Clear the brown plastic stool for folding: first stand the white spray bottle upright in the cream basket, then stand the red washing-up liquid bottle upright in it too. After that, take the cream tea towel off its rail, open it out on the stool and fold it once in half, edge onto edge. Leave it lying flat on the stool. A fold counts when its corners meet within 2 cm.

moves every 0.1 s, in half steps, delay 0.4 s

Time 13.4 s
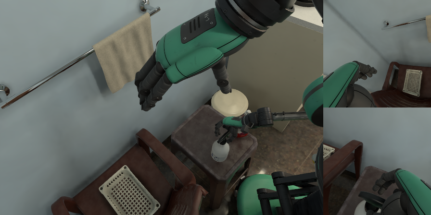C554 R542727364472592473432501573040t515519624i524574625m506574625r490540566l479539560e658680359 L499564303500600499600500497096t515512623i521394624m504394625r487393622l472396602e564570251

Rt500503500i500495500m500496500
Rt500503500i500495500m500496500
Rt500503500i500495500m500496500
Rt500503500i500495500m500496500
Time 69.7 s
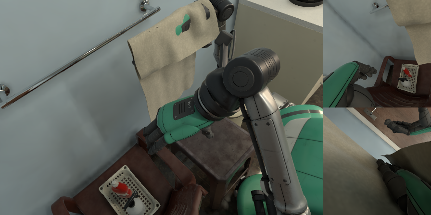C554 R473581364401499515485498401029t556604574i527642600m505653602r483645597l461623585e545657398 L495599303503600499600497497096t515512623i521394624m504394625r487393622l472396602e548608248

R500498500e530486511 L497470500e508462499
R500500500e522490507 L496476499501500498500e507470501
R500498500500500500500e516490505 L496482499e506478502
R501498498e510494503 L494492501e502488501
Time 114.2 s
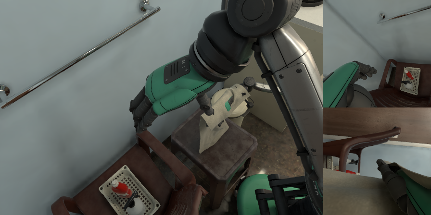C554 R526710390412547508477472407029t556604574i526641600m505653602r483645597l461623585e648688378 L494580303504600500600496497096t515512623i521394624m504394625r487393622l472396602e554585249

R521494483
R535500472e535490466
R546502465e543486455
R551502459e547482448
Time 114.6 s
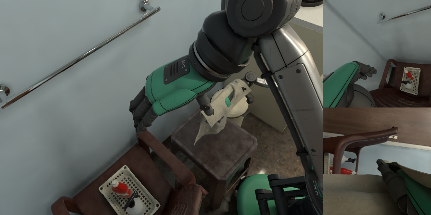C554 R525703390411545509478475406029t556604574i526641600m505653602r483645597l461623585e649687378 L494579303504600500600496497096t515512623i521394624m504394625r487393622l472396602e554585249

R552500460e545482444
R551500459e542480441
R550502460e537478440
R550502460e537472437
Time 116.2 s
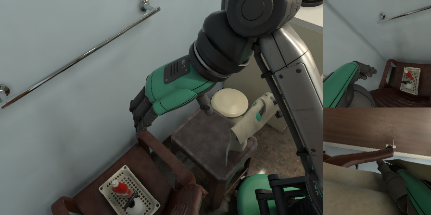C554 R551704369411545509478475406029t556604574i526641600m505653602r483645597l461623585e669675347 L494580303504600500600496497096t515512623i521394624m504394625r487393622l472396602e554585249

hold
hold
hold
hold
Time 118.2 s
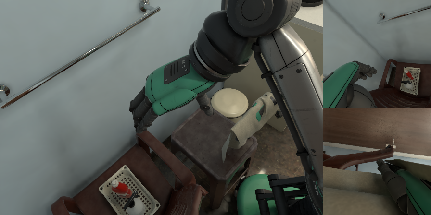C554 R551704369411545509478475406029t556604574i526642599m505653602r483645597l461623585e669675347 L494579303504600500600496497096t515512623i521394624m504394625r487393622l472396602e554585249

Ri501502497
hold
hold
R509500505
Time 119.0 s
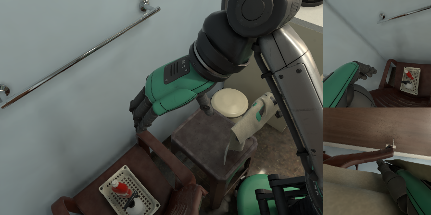C554 R551704369411545509478475406029t556604574i527641600m505653602r483645597l461623585e669674347 L494579303504600500600496497096t515512623i521394624m504394625r487393622l472396602e554585249

R540508530e510478503
R539508528e510478503
R534510527498500499500e504490501
R522518520e499502502
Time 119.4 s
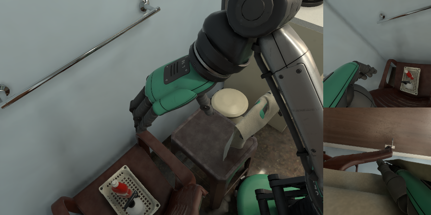C554 R556705372411545509478474406029t556604574i527641600m505653602r483645597l461623585e669674345 L494579303504600500600496497096t515512623i521394624m504394625r487393622l472396602e554585249

R508524516e497508508
R493524515e493512518
R486524517
R481522521498502499500
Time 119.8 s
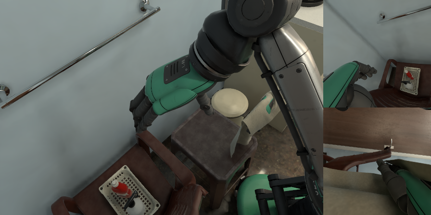C554 R565707379411546508478472407029t556604574i527641600m505653602r483645597l461623585e671670345 L494579303504600500600496497096t515512623i521394624m504394625r487393622l472396602e554585249

R476520524
R472520526497500500500
R470520525497500500500
R468514518497500500500
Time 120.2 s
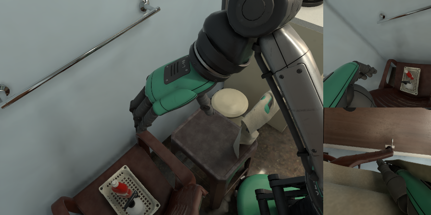C554 R564712381411546508478472407029t556604574i527641600m505653602r483645597l461623585e670673348 L494580303504600500600496497096t515512623i521394624m504394625r487393622l472396602e554585249

R467510509498500499500e484514530
R463506501498500499500e486512527
R461506494498502499500e485512522
R461504492498502499500
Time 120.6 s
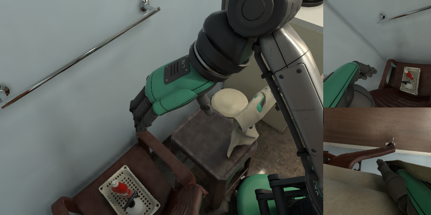C554 R558716387411546507477470407029t556604574i527641600m505653602r483645597l461623585e665679357 L494579303504600500600496497096t515512623i521394624m504394625r487393622l472396602e554585249

R462502490498500499500
R463502489
R463504489498500499500
R463504489
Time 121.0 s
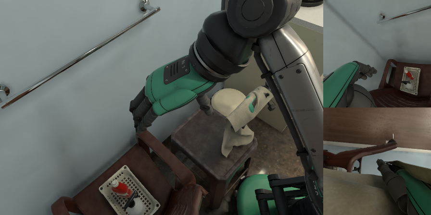C554 R551718388412546507477469408029t556604574i527641600m505653602r483645597l461623585e662681361 L494580303504600500600496497096t515512623i521394624m504394625r487393622l472396602e554585249

R465504490498500499500
R471502492e487504520
R481502495e492500517
R492500497e497500508
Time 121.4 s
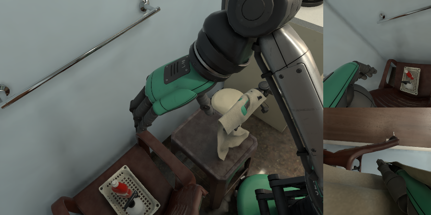C554 R542719385412547506477468408029t556604574i527641600m505653602r483645597l461623585e657685365 L494579303504600500600496497096t515512623i521394624m504394625r487393622l472396602e554585249

R498500499e499502502
hold
hold
hold
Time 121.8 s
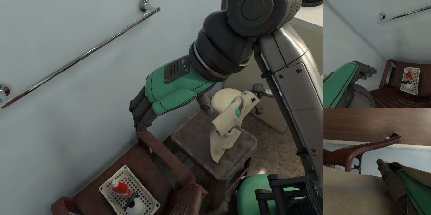C554 R537720384412548506477468408029t556604574i527641600m505653602r483645597l461623585e655686368 L494579303504600500600496497096t515512623i521394624m504394625r487393622l472396602e554585249

hold
hold
hold
hold
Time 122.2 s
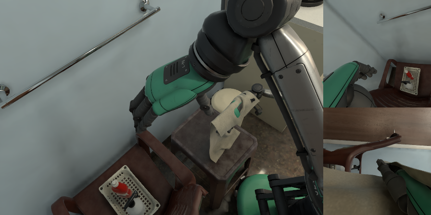C554 R537720384412548506477468408029t556604574i527641600m505653602r483645597l461623585e655686369 L494579303504600500600496497096t515512623i521394624m504394625r487393622l472396602e554585249

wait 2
R493504505498500496500
R488510511497500495500
R478520521494500495500
R470528528492502494500
R465534534490502490500
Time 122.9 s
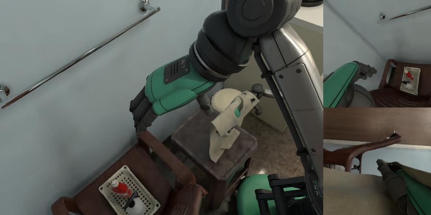C554 R537720384412548506476468408029t556604574i527641600m505653602r483645597l461623585e655686369 L494579303504600500600496497096t515512623i521394624m504394625r487393622l472396602e554585249

R465540534489500488500
R467546535489500488500
R468550533487502487500
R468554533487502484500
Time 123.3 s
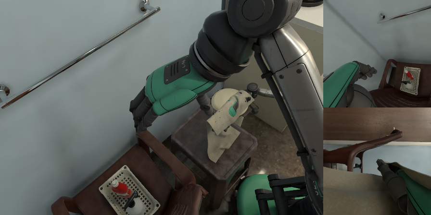C554 R533724388414551504475465410029t556604574i527641600m505653602r483645597l461623585e650689373 L494579303504600500600496497096t515512623i521394624m504394625r487393622l472396602e554585249

R468556533485502483500e443508534
R471558530484502485500e439508531
R474560530482502483500
R476562527479502481500
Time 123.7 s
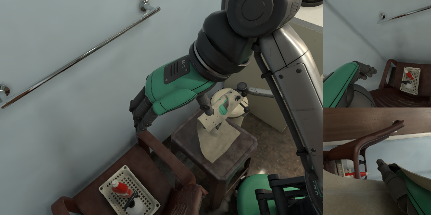C554 R525735396419559499471458414029t556604574i527641600m505653602r483645597l461623585e637693382 L494579303504600500600496497096t515512623i521394624m504394625r487393622l472396602e554585249

R476564524478502480500
R478566521477502477500
R479564519477502477500
R483560518476502476500
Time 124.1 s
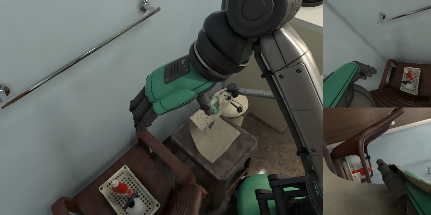C554 R520746401425566492466452419029t556604574i527641600m505653602r483645597l461623585e627695387 L494579303504600500600496497096t515512623i521394624m504394625r487393622l472396602e554585249

R489554514477502477500
R493542509482502481500
R495528506490500487500
R499514502496500492500
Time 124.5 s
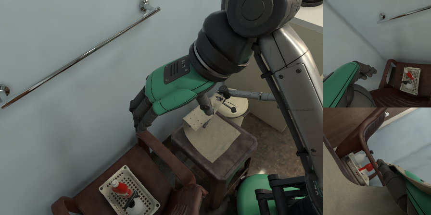C554 R515762406437575479457444430029t556604574i527642600m505653602r483645597l461623585e605697390 L494579303504600500600496497096t515512623i521394624m504394625r487393622l472396602e554585249

hold
hold
R502500501500500500500
hold
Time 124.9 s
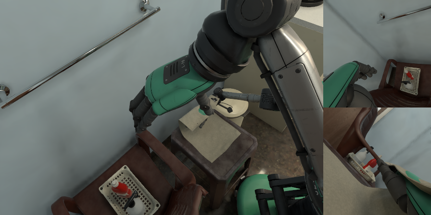C554 R514769407446578470450441437029t556604574i527642600m505653602r483645597l461623585e591696390 L494580303504600500600496497096t515512623i521394624m504394625r487393622l472396602e554585249

hold
hold
R499496492502500501500
R499494482
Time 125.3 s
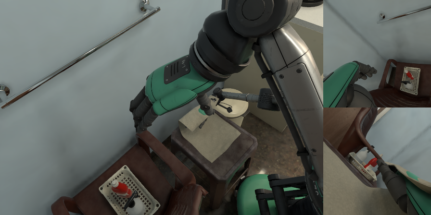C554 R514770407446579470449441437029t556604574i527642599m505653602r483645597l461623585e591696390 L494579303504600500600496497096t515512623i521394624m504394625r487393622l472396602e554585249

R502492468502500504500
R504488460503500505500
R512492456503500505500e566510494
R521496455503500502500e562506493
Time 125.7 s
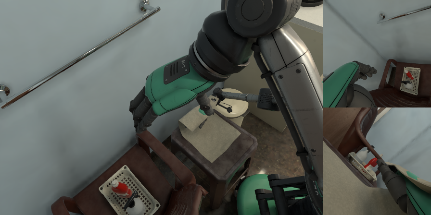C554 R514770406446579470449442437029t556604574i527642599m505653602r483645597l461623585e595697389 L494580303504600500600496497096t515512623i521394624m504394625r487393622l472396602e554585249

R532504457e557506486
R536508457500500503500e552506483
R542516457497500500500
R542522457495500496500
